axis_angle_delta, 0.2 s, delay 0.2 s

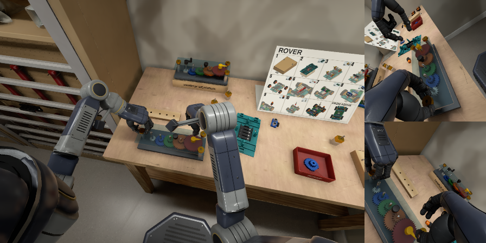R 440 48 164, 0 0 -100, 91 42 0, 29, tips 15 25 124, 24 69 125, 6 69 125, -10 40 66, -21 39 60. L 436 257 82, 0 0 -100, -20 98 0, 15, tips 18 -31 124, 23 -61 125, 6 -62 125, -10 -41 62, -21 -40 56. Base. Head 12 55. Camera 103 17 685, 56 12 -82, 21 -98 0

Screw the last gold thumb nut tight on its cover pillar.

right position: 0.0 0.0 0.0; gripper: 2.9; thumb: 0.0 -0.1 0.0; index: 0.0 0.0 0.0; middle: 0.0 0.0 0.0; ring: 0.0 0.0 0.0; little: -0.1 0.0 0.0
left position: 0.0 0.1 0.0; rotation: 0.00 0.02 -1.00 11.9; gripper: 0.0; thumb: -0.2 -0.5 -0.2; index: 0.0 0.3 0.0; middle: 0.0 0.2 -0.1; ring: 0.0 0.0 -0.3; little: 0.0 -0.1 -0.2
base: 0.0 0.0 0.0
head: -0.1 -0.1
